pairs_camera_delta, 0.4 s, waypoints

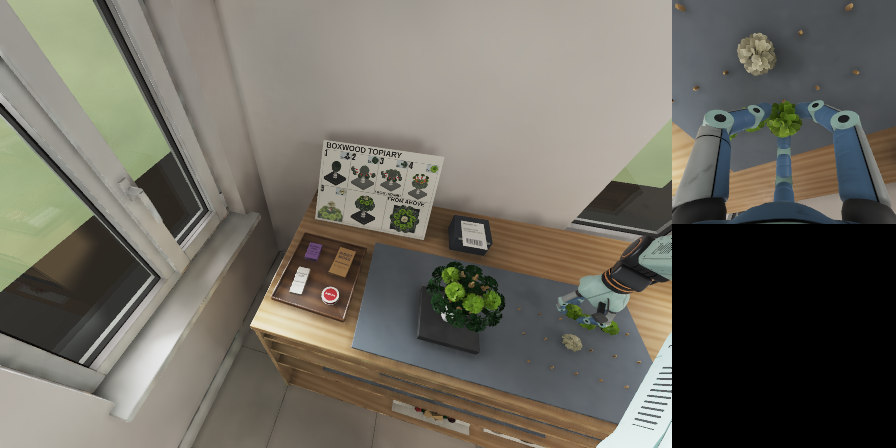R 654 239 748, 0 67 74, -35 -70 63, 31, tips 0 -23 146, 20 11 146, -21 12 146. Base. Head 15 48. Camera 1570, 0 -67 -74

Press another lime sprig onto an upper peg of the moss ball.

position x=-89 y=-87 z=-100 rotation rx=+0.8 ry=-12.5 rz=+9.5 grip=-14 thumb thumb_x=+0 thumb_y=+5 thumb_z=-2 index index_x=-9 index_y=-5 index_z=-4 middle middle_x=+9 middle_y=-5 middle_z=-4
